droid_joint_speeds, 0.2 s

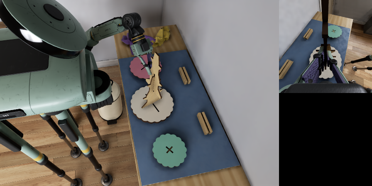R joints -106 86 50 129 -142 -86 33, 489 74 271, 25 -66 -71, -94 -34 0, 5. Torso joints 621. Base. Camera 313 -532 999, 11 55 -82, 98 -19 0

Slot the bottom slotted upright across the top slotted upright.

[-0.01, -0.06, 0.05, 0.05, 0.06, 0.01, 0.00, 1.00, 0.000, 0.000, 0.000, 0.00]
